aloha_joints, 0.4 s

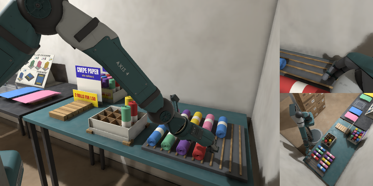R joints 100 36 104 -8 58, -19 -651 65, 44 -46 -77, -80 -60 -9, 46, tips 15 17 124, 21 77 126, 4 77 126. Torso joints 558. Base. Camera -407 -233 432, 85 -41 -32, -43 -90 0
[1.747, 0.635, 1.819, -0.143, 1.013, 0.47, 0.015, 0.017, 0.124, 0.021, 0.077, 0.126, 0.004, 0.077, 0.126, 0.558, 0.000, 0.000, 0.000]

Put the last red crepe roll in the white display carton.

[1.748, 0.642, 1.818, -0.147, 1.013, 0.47, 0.014, 0.016, 0.124, 0.021, 0.077, 0.125, 0.004, 0.077, 0.125, 0.558, 0.000, 0.000, 0.000]
